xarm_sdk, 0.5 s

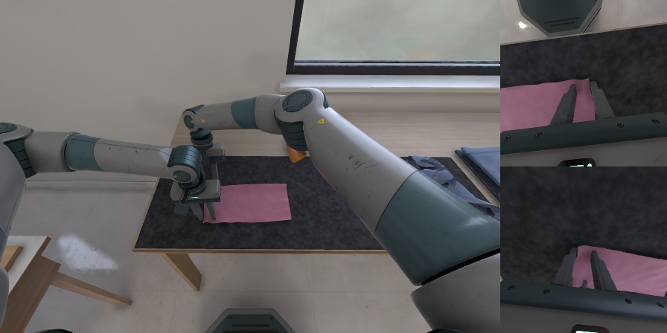R 570 144 18, -32 -5 -95, 5 -100 4, 31. L 460 143 15, 0 -5 -100, -3 100 -5, 31. Base. Head 0 49. Camera 133 2 639, 66 0 -75, 0 -100 0
right.set_servo_cartesian([569.8, 144.5, 18.3, 177.8, 18.9, 1.9])
right.set_gripper_position(207)
left.set_servo_cartesian([460.1, 142.6, 15.4, -177.1, 0.2, -178.2])
left.set_gripper_position(205)
base.move(0.0, 0.0, 0.0)
head.move(0.0, 48.8)

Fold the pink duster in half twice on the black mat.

right.set_servo_cartesian([569.6, 139.4, 16.4, 178.0, 19.0, 2.0])
right.set_gripper_position(101)
left.set_servo_cartesian([460.0, 138.5, 12.5, -177.0, 0.1, -178.2])
left.set_gripper_position(167)
